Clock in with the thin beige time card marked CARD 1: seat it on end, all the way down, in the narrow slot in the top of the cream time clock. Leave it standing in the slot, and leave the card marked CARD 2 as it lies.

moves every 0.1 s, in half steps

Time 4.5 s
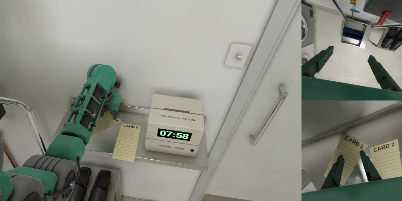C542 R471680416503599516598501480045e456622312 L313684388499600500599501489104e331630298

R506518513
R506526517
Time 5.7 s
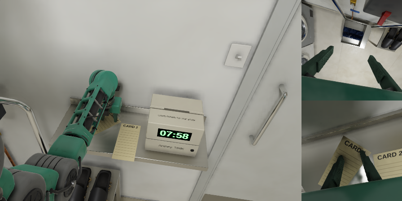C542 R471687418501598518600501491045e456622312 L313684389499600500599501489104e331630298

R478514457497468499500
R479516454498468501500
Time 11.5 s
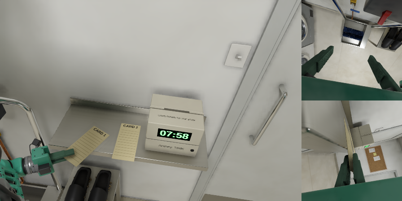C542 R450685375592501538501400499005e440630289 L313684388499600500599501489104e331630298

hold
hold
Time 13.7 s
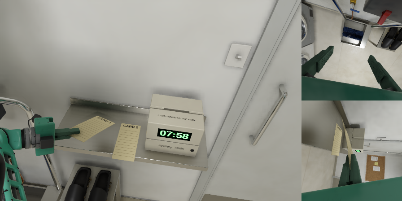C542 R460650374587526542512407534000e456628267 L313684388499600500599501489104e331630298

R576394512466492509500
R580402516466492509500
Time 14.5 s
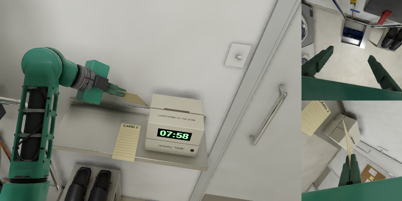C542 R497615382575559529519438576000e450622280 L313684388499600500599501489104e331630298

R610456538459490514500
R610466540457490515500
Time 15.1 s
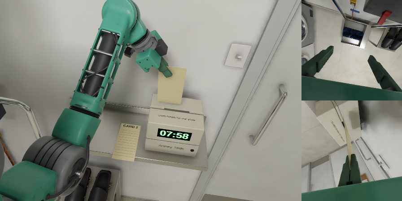C542 R531606394562578505515481597000e464605315 L313684388499600500599501489104e331630298

R554508530471492511500
R534512521478494506500
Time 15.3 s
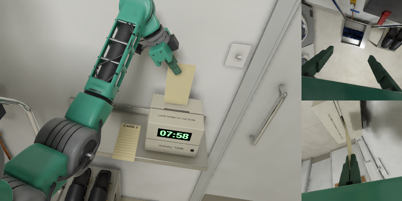C542 R537606397559581498513493599000e468599321 L313684388499600500599501489104e331630298

R519516516484496505500
R506516510
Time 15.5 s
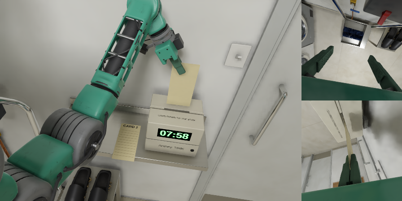C542 R539608399557582494512499599000e470596324 L313684388499600500599501489104e331630298

R500514504
hold
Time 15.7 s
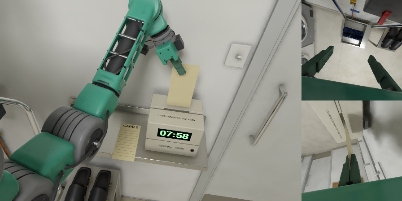C542 R540609399557582494511500599000e471596324 L313684388499600500599501489104e331630298

hold
hold
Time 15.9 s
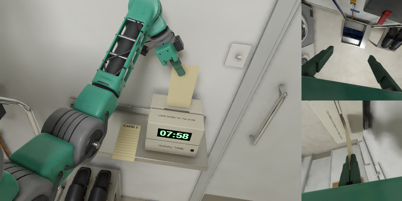C542 R539609399557582494511500599000e470596324 L313684388499600500599501489104e331630298

hold
R500502496
R499502491
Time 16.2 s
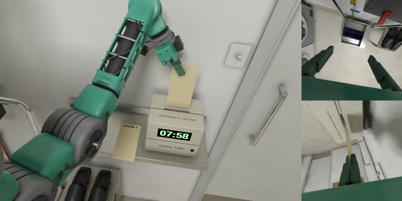C542 R539609399557582494511500599000e470597324 L313684388499600500599501489104e331630298

R496504490
R497504495
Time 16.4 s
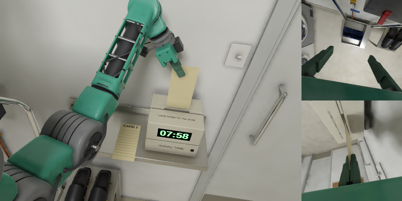C542 R539610398557582494511500599000e470597323 L313684388499600500599501489104e331630298

R498508497
R499510498
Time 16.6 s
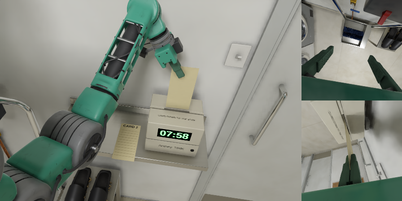C542 R539610398557582494511500599000e470598323 L313684388499600500599501489104e331630298

R499514498
R500516500
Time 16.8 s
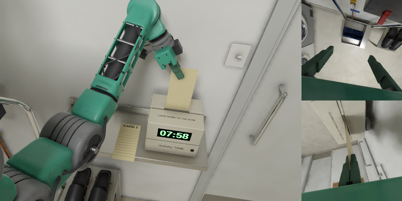C542 R539611397557582494511500599000e470598322 L313684388499600500599501489104e331630298

R502520499
R502520499
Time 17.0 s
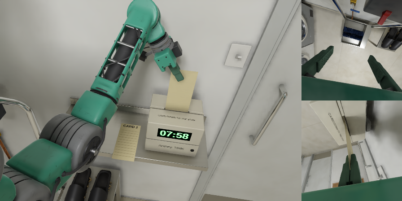C542 R539614397557582494511500599000e469599322 L313684388499600500599501489104e331630298

R502514499
R500506500
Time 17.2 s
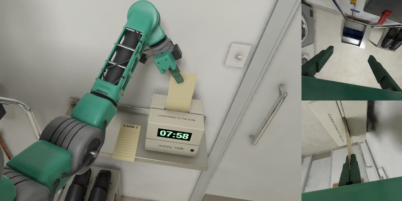C542 R539616397557582494511500599000e469600321 L313684388499600500599501489104e331630298

hold
hold
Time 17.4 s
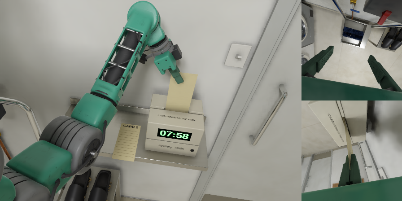C542 R539616397557582494511500599000e469600321 L313684388499600500599501489104e331630298

R500512500
R500526500
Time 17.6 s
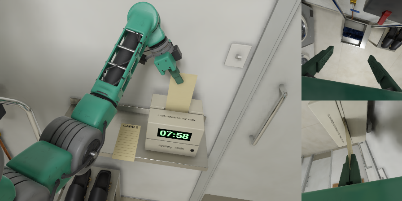C542 R539617397557582494511500599000e469601321 L313684388499600500599501489104e331630298

R499542498
R498546501
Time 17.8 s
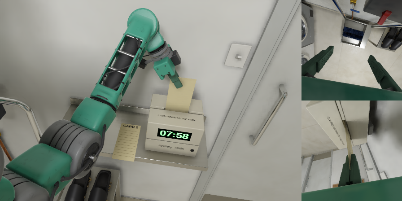C542 R539622397557582494511500599000e469602320 L313684388499600500599501489104e331630298

R498550501
R498550501
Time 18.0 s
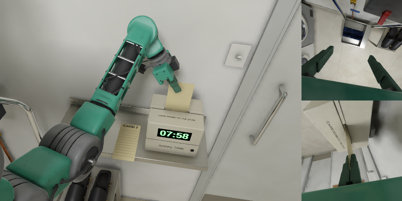C542 R539627397557582494511500599000e468604319 L313684388499600500599501489104e331630298

R500546500
R500540500
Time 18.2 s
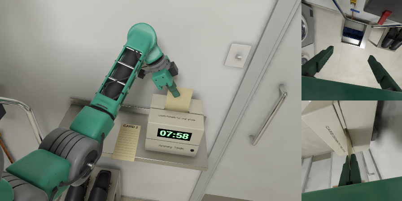C542 R539632397557582494511500599000e468606318 L313684388499600500599501489104e331630298

R500528500
R500520500
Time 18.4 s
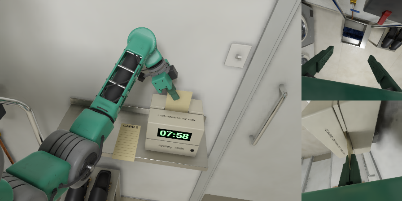C542 R539635397557582494511500599000e468607318 L313684388499600500599501489104e331630298

R500512500
R500508500
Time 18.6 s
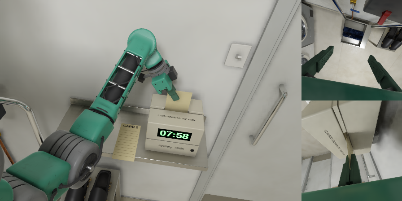C542 R539635397557582494511499599000e468608318 L313684388499600500599501489104e331630298

hold
hold
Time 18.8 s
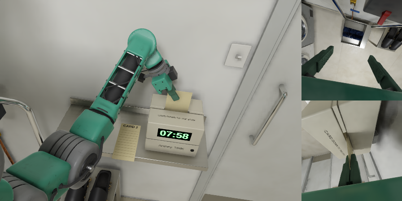C542 R539635397557582494511499599000e468608317 L313684388499600500599501489104e331630298

R500500500500500500500
hold
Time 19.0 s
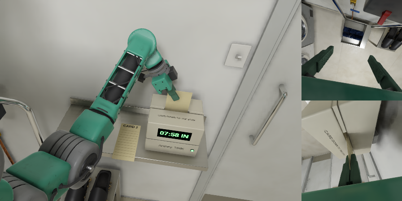C542 R539635397557582494511499599000e468608318 L313684388499600500599501489104e331630298

hold
hold
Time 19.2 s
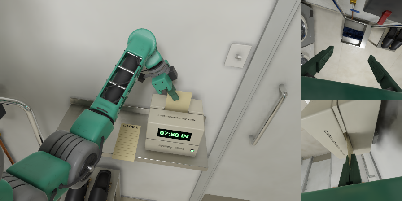C542 R539635398557582494511499599000e468608318 L313684388499600500599501489104e331630298

R499500498500500500514
R499500498500500500506
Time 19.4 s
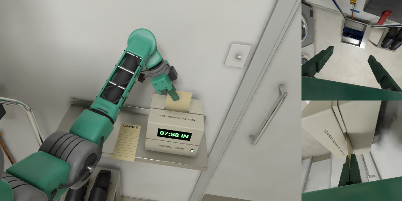C542 R539635397557582494511499599000e468608317 L313684388499600500599501489104e331630298

hold
hold
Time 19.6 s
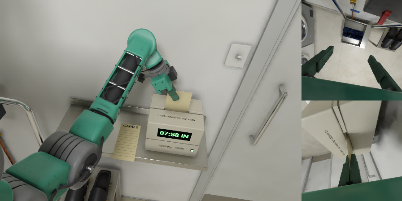C542 R539635397557582494511499599000e468608317 L313684388499600500599501489104e331630298

hold
hold
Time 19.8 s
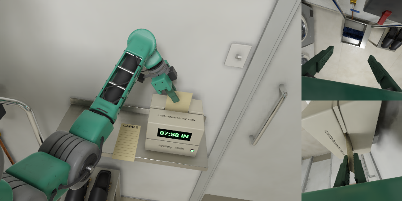C542 R539635397557582494511499599012e468608317 L313684388499600500599501489104e331630298

R501500502
hold
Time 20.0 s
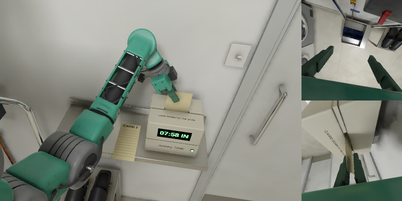C542 R539635397557582494511499599012e468608317 L313684388499600500599501489104e331630298

R497496499500500500518
R488486500
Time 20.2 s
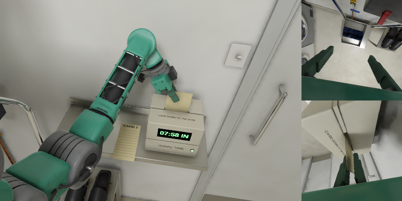C542 R538635397557582494511499599012e468608317 L313684388499600500599501489104e331630298

R476464503
R464432503
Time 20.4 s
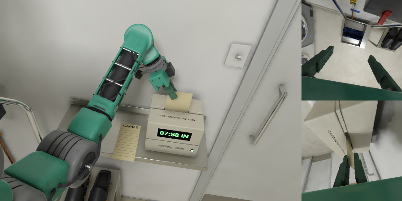C542 R535630398557582494511499599016e467607318 L313684388499600500599501489104e331630298

R457408503497500499500
R455398504
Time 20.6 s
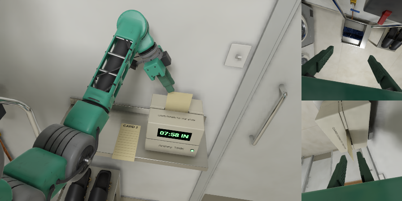C542 R531620398557582494511500599030e466604319 L313684388499600500599501489104e331630298

R460404504
R472424503
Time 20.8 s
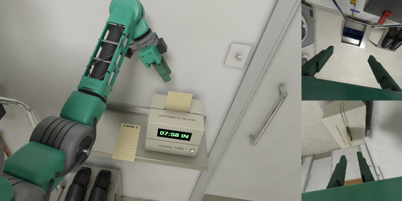C542 R527610398558582494511500599030e465600321 L313684388499600500599501489104e331630298

R484448501
R493474500
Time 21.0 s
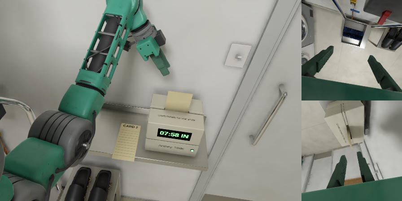C542 R525605398557582494511500599030e465597323 L313684388499600500599501489104e331630298

hold
hold
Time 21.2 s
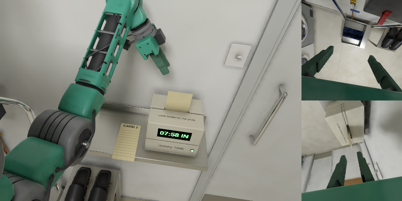C542 R525605398557582493511500599030e465596323 L313684388499600500599501489104e331630298

hold
hold
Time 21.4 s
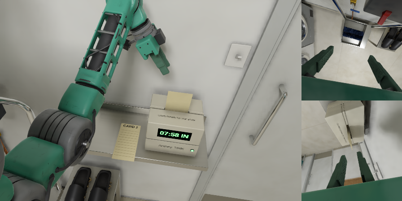C542 R525605398557582493511500599030e465596323 L313684388499600500599501489104e331630298

hold
hold
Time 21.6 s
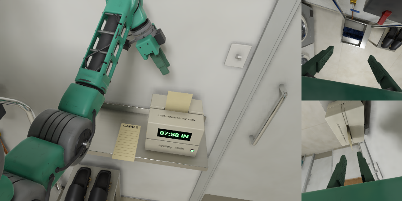C542 R525605398557582493511500599030e465596323 L313684388499600500599501489104e331630298

hold
hold
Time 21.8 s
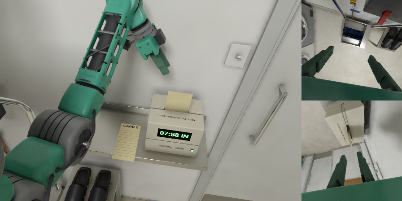C542 R525605398557582493511500599030e465596323 L313684388499600500599501489104e331630298

done
